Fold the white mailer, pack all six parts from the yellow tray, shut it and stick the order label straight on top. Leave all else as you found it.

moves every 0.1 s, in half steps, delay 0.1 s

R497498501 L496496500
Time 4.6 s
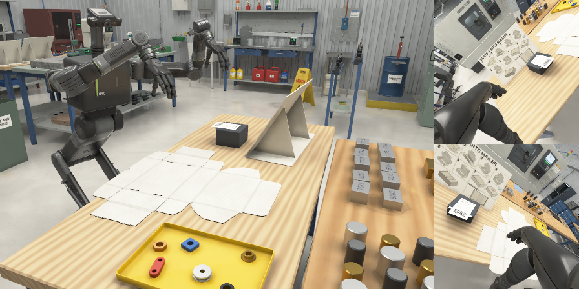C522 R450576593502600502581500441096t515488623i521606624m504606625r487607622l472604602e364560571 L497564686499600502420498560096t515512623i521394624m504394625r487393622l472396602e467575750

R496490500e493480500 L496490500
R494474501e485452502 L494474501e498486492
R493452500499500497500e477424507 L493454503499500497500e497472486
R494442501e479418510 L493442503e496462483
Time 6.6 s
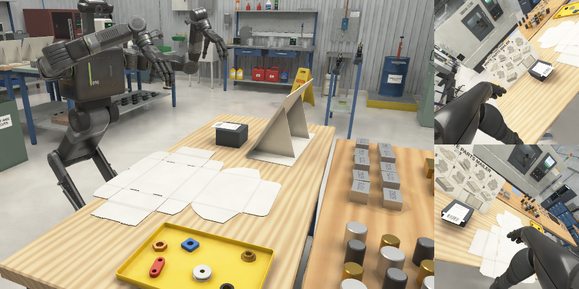C522 R450563583502600503582500443096t515488623i521606624m504606625r487607622l472604602e358537560 L494551677500600502418499558096t515512623i521394624m504394625r487393622l472396602e460565735

B523449518
B525445519
B528441521
B529437523
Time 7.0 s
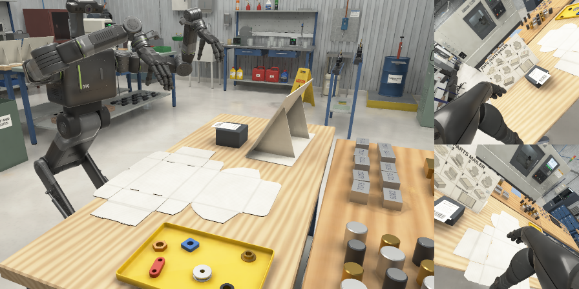C522 R450563564502600503585500448096t515488623i521606624m504606625r487607622l472604602e359537537 L488551661500600502415499553096t515512623i521394624m504394625r487393622l472396602e452565717

B530434524
B531433524
B531433523
B531434524
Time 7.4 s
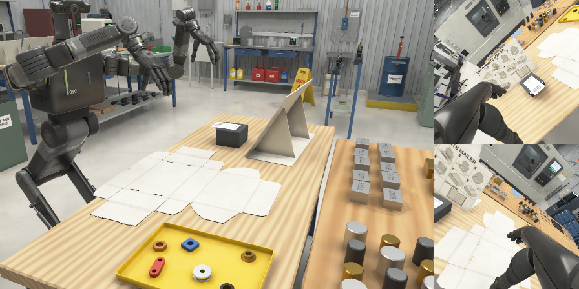C522 R451563542501600503589500454096t515488623i521606624m504606625r487607622l472604602e363537509 L483551641499600502412499547096t515512623i521394624m504394625r487393622l472396602e443565695

B530436523
B529439522
B527442521
B525445520
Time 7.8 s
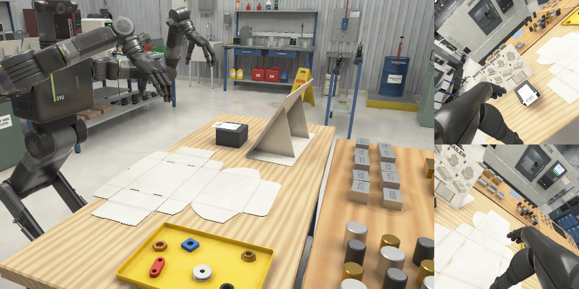C522 R455563521501600503592500460096t515488623i521606624m504606625r487607622l472604602e369537483 L480551622499600502409499541096t515512623i521394624m504394625r487393622l472396602e436565673

B522451517
B519457515
B516464513
B513471510
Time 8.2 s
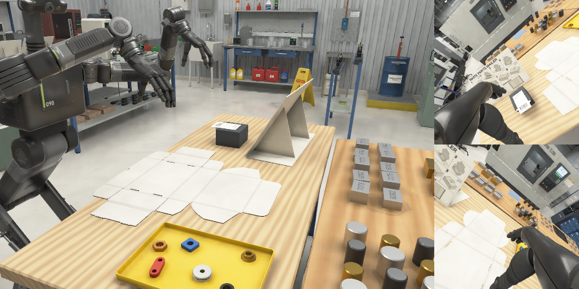C522 R457563506501600503593500464096t515488623i521606624m504606625r487607622l472604602e373537464 L477550608499600502407499537096t515512623i521394624m504394625r487393622l472396602e431565658

B510479507
B506487504
hold
hold
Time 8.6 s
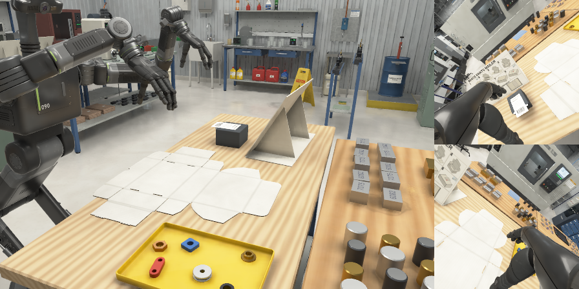C522 R458563501501600503594500466096t515488623i521606624m504606625r487607622l472604602e375537458 L477551604499600502407498536096t515512623i521394624m504394625r487393622l472396602e430565652

hold
hold
hold
hold
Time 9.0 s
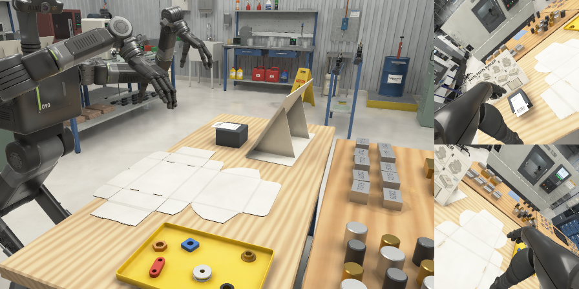C522 R458563502501600503594500466096t515488623i521606624m504606625r487607622l472604602e375537458 L477551605499600502407499536096t515512623i521394624m504394625r487393622l472396602e430565653

hold
hold
hold
hold
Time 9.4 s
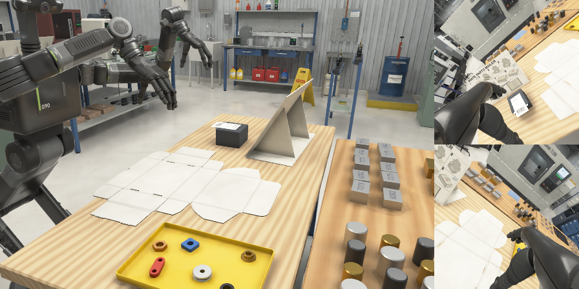C522 R458563502501600503594500465096t515488623i521606624m504606625r487607622l472604602e375537458 L477551605499600502407499536096t515512623i521394624m504394625r487393622l472396602e430565653

R497498498 Li499500500m500508500r500503501
Li497500500m500530494r500525500l501510505
Li495500500m501553474r501555484l504540505
Li495500500m502550454r502558458l507562483
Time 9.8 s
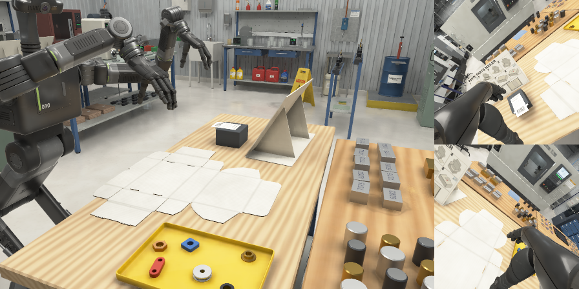C522 R458563502501600503594500466096t515488623i521606624m504606625r487607622l472604602e374537458 L477551604499600502407499536086t515512623i518395624m505428617r488423620l473411609e430565653

Lm502529458r502537446l506551456
Lm501509476r501512463l503523457
Lr501501485l500502475
Lm500500498l500499494
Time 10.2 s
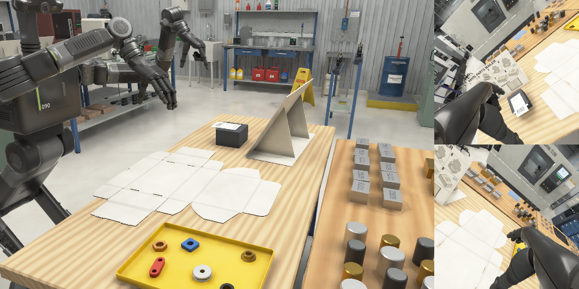C522 R458563502501600503594500466096t515488623i521606624m504606625r487607622l472604602e374537458 L477551605499600502407499536072t515512623i515395624m506457575r490460567l479462563e430565653

Lr500500499l501500498
Rm500498500 Lr500500499l501500498
Ri498500500m500481499r500489501l500498501
Ri496500500m500456485r500458494l502476507
Ri495500500m502445462r502437467l506446496
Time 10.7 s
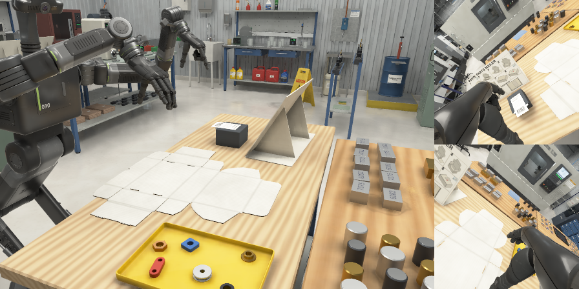C522 R458563502501600503594500466091t515488623i519606624m504583622r487589622l472597606e374537458 L477551605499600502407499536072t515512623i515395624m506456575r490460566l479461560e430565653

Rm502460457r503450448l507439468
Ri498500500m502483470l505462455
Rl501490465
Rm500499494l500501487
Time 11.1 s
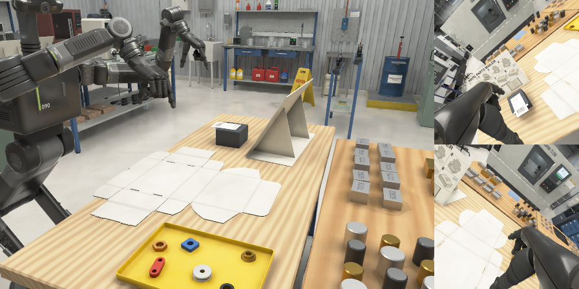C522 R458563502501600503594500465071t515488623i515605624m506543579r490539571l479538566e374537458 L477551605499600502407499536072t515512623i515395624m506456575r490460566l479461560e430565653

Rm500500495r500501495l501500495
Rl501501497
Rl500501497
hold
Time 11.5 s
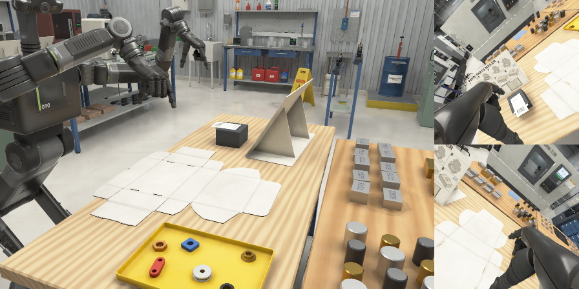C522 R458563502501600503594500466072t515488623i515606624m506543574r490540566l479539560e374537458 L477551605499600502407499536072t515512623i515395624m506456575r490460566l479461560e430565653

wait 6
L508524469498516499500t500496501i500510502e494506510
L517552440498530496500t500490501i500516501e488512519
L525572423497540498500t500489501i500516496e493524507
L526572422495540497500t500489500i500512490e502534489
